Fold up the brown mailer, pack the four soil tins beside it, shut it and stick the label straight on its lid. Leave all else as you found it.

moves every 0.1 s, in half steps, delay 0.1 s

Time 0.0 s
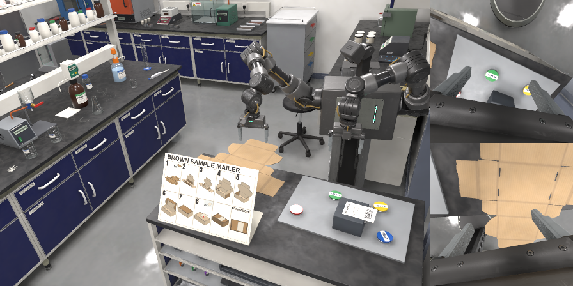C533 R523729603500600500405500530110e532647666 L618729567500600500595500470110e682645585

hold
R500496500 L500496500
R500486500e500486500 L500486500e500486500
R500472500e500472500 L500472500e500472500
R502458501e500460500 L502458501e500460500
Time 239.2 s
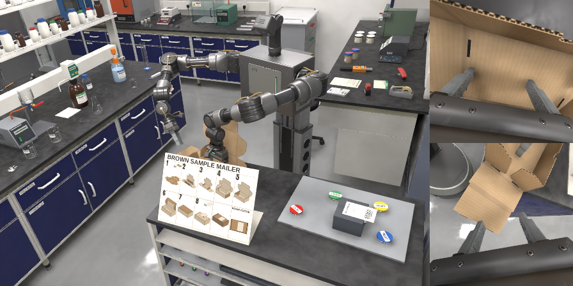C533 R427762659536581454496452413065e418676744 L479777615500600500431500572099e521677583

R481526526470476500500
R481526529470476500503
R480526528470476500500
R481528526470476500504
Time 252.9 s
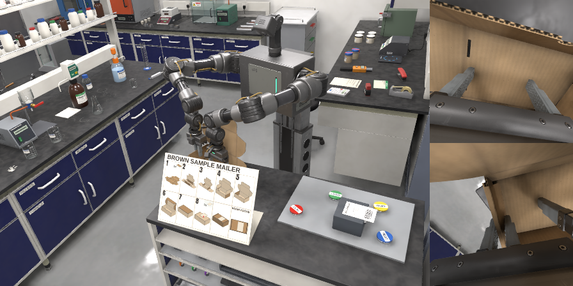C533 R453768640501600497569497427013e430664686 L479777615500600500431500572099e521677583

hold
R500500497499500499504
hold
R501500496500498497504
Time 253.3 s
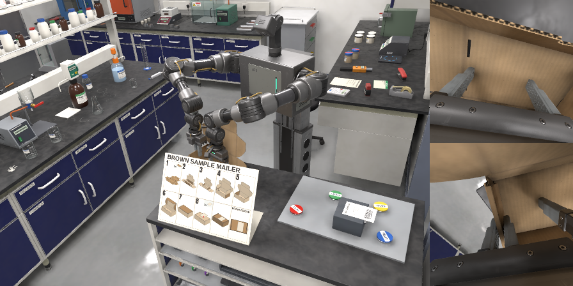C533 R453768640501600497569497428010e430664687 L479777615500600500431500572099e521677583

hold
R503500494498498496504
hold
R501502496500500497500
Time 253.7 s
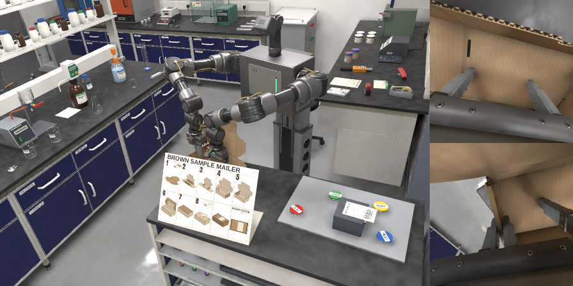C533 R453768640500600498569498428009e430664686 L479777615500600500431500572099e521677583

R498502496501500499500
R498504496501498501500
R497504494501498501500
R497506494
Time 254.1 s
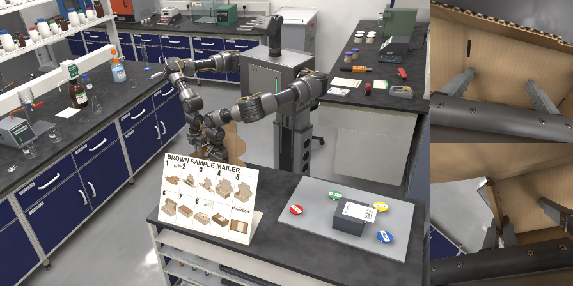C533 R453768640499600499569500428009e430664686 L479777615500600500431500572099e521677583

R497508494 L500516500
R497510494
hold
R498512496
R497514494
R498516496
hold
R498518496
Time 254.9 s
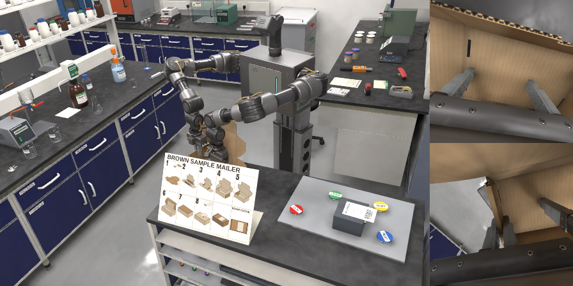C533 R453768640499600499569500428008e431664685 L479777615500600500431500572099e521677583

R498520496
hold
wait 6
R496504496500500500500
hold
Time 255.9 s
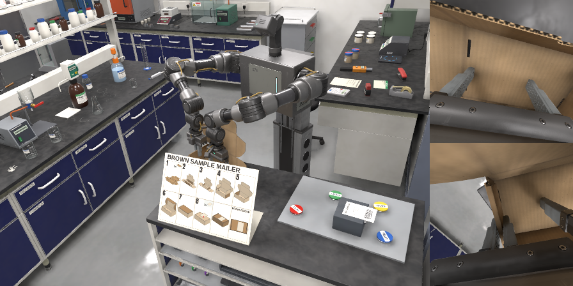C533 R453768640499600499569500428009e430664685 L479777615500600500431500572099e521677583

hold
hold
R499502499
hold
hold
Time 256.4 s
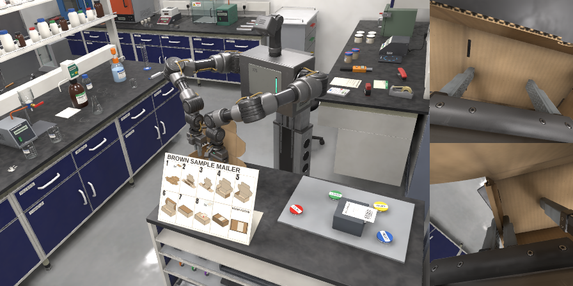C533 R453768640499600499569500428008e430664685 L479777615500600500431500572099e521677583

hold
R497504497500500500506
R497510497
R497518497501500499515
R496520496
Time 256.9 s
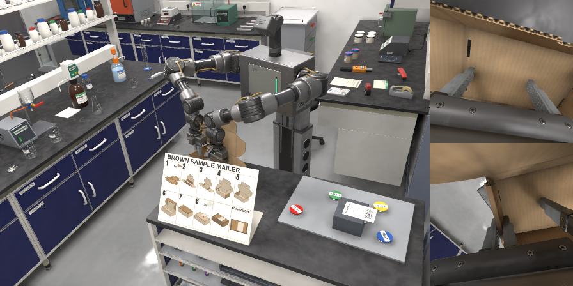C533 R453768640499600499569500428009e430664685 L479777615500600500431500572099e521677583

R497512497500500500493
hold
L500514500
R497500500500500500493
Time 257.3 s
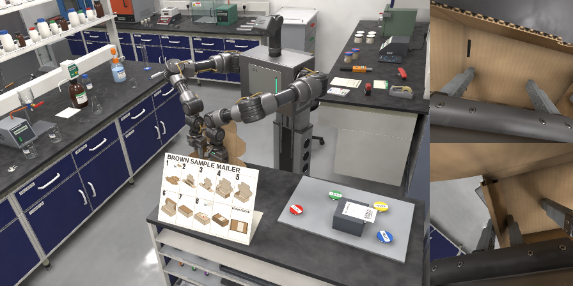C533 R453771640499600499569500428016e430666684 L479777615500600500431500572099e521677583

hold
hold
hold
hold
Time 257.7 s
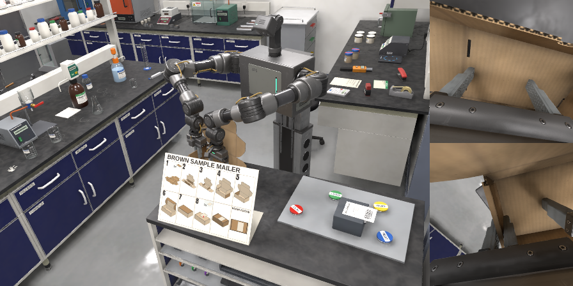C533 R452771640499600499569500428009e430666685 L479777615500600500431500572099e521677583

R499502499
hold
hold
hold
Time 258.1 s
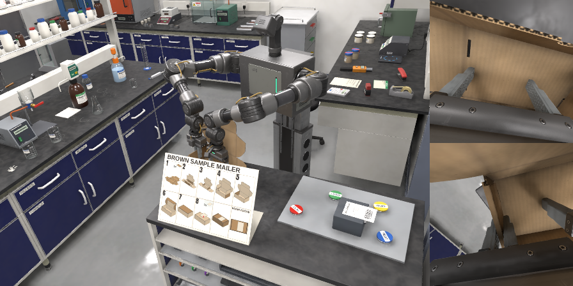C533 R452771640499600499569500427009e430666685 L479777615500600500431500572099e521677583

R499504499
hold
hold
R499506499
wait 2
L500516500
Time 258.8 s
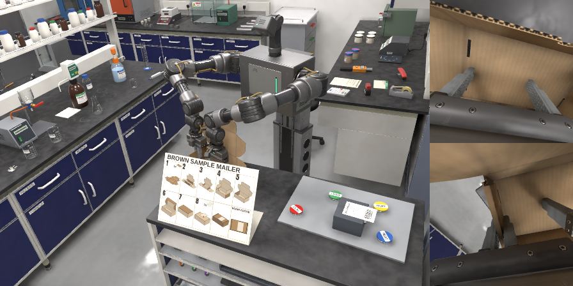C533 R452771640499600499569500427009e430666685 L479777615500600500431500572099e521677583

hold
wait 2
R500504500503498497500 L500514500
R501502501508498491500
R504502504512500487500
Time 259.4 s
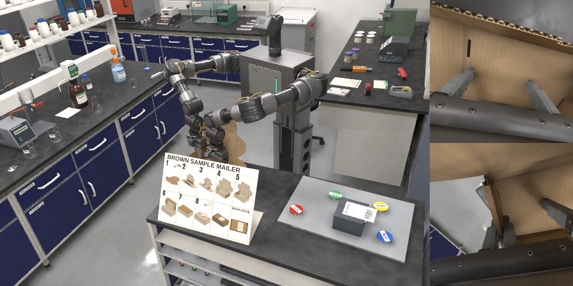C533 R452771640500600500569500428009e430666685 L479777615500600500431500572099e521677583

R506502505514500485500
R507502507514500485500
R509500508514498485500
R510500510514498485500
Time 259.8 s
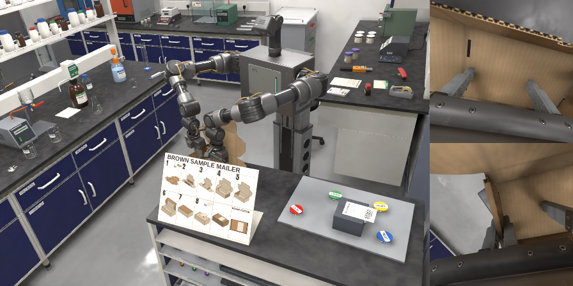C533 R453771641509599509569500427009e431667683 L479777615500600500431500572099e521677583

R510502510514500485500
R510502510514500485500
R510502510515498484500
R510502510515498484500
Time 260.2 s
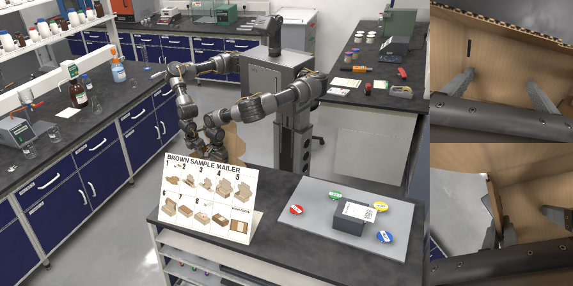C533 R455771642519597518569500427010e432668681 L479777616500600500431500573099e521677583

R509502508515498484500
R509502508516498485500
R510502510515500487500
R510504510515500487500
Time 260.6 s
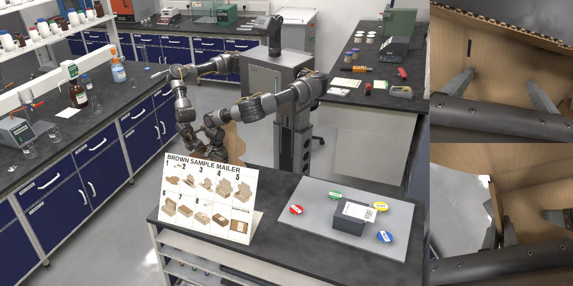C533 R456770643528592526569500427010e434670677 L479777616500600500431500573099e521677583

R510504510515498484500
R510506510516498485500
R510506510515498487500
R510506510515498487500
